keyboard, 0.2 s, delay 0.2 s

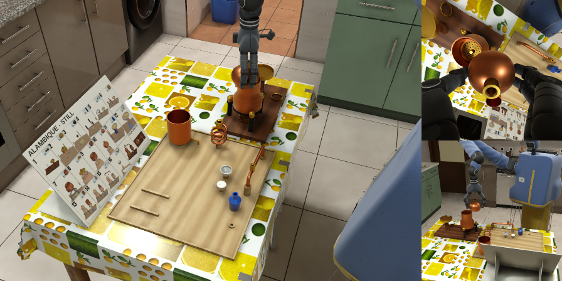R 121 773 1187, -1 100 -1, 6 -1 -100, 88, tips 0 -57 177, 15 53 178, -15 53 178. Base. Camera 1046, 0 67 74, 100 0 0

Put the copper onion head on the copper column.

> d7 f2 w20 x15
